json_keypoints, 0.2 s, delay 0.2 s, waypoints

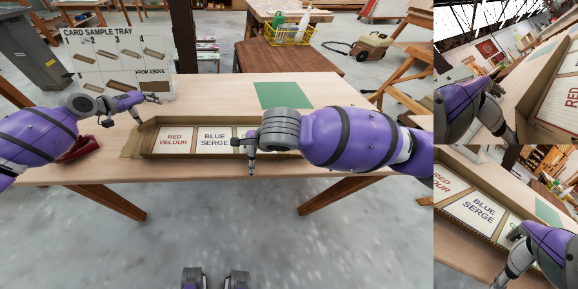R 441 -93 866, -15 0 -99, 99 0 -15, 96, tips 15 -11 123, 21 104 125, 4 107 125, -12 105 122. L 623 291 891, 36 -21 -91, -77 48 -42, 96, tips 15 10 123, 21 -104 125, 4 -105 126, -12 -105 121. Base. Camera 170 3 1273, 62 3 -78, 4 -100 0
{"right": {"points": [458.9, -93.1, 984.6, 384.0, -93.2, 874.4, 498.7, -93.6, 857.4], "thumb": [15.5, -10.9, 123.5], "index": [21.3, 104.3, 124.7], "middle": [3.9, 106.7, 125.3], "ring": [-12.4, 105.1, 121.9]}, "left": {"points": [580.0, 317.2, 1000.6, 578.1, 319.4, 867.3, 667.6, 263.5, 915.6], "thumb": [14.5, 10.4, 123.4], "index": [21.5, -104.1, 124.8], "middle": [3.7, -104.5, 125.5], "ring": [-12.4, -104.6, 121.4]}, "base": [0.0, 0.0, 0.000]}

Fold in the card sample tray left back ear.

{"right": {"points": [461.3, -93.8, 973.9, 383.4, -94.5, 866.0, 497.1, -94.2, 845.7], "thumb": [16.1, -10.1, 123.3], "index": [21.3, 104.1, 124.7], "middle": [5.1, 118.0, 123.3], "ring": [-12.4, 105.1, 121.8]}, "left": {"points": [559.1, 272.7, 1000.3, 557.2, 273.5, 867.0, 651.9, 227.8, 915.9], "thumb": [14.9, 11.4, 123.3], "index": [21.5, -104.2, 125.0], "middle": [4.5, -104.2, 124.8], "ring": [-12.4, -105.6, 121.4]}, "base": [0.1, -0.2, 0.000]}
